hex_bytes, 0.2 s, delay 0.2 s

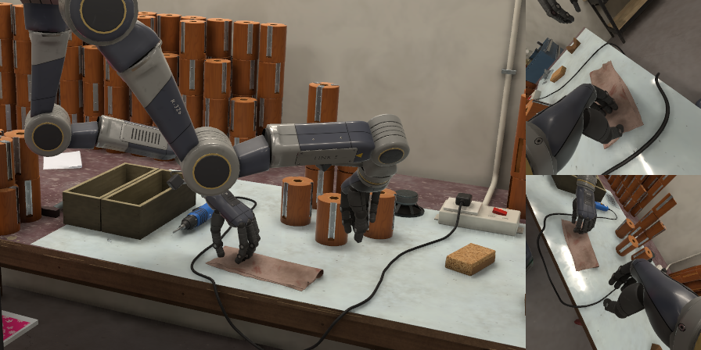R 195 565 1462, 5 100 1, -19 0 98, 29, tips 15 25 124, 21 69 125, 4 69 126, -13 69 122, -27 71 110. L -40 703 1651, 0 100 0, -87 0 49, 31, tips 15 -23 124, 21 -69 125, 4 -70 125, -13 -69 122, -28 -72 109. Camera 718, 1 30 95, 100 -4 0

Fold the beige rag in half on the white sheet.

800800800800800800B2A8008008008008008008008008008008008008008008007FC7EA800800800800CA87FD7E78008008237FF80081E80080682A8007FF822800
